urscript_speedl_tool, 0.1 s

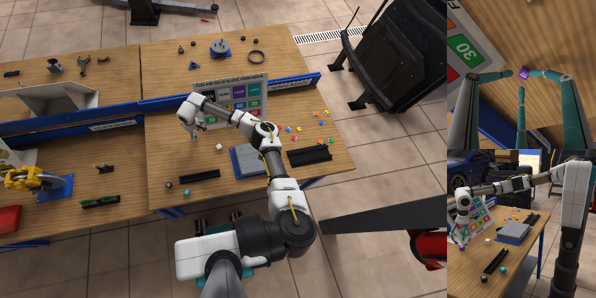R -177 1067 581, -4 98 20, -81 8 -58, 42, tips 0 -28 198, 23 14 199, -23 14 199. Base. Camera 1135, 0 91 41, 100 0 0

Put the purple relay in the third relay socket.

speedl(in_tool([0.000, 0.000, 0.000, 0.00, 0.00, 0.00]), a=5)
rq_move(182)
set_thumb([0.000, 0.000, 0.000])
set_index([0.000, 0.000, 0.000])
set_middle([0.000, 0.000, 0.000])
set_base([0.000, 0.000, 0.00])
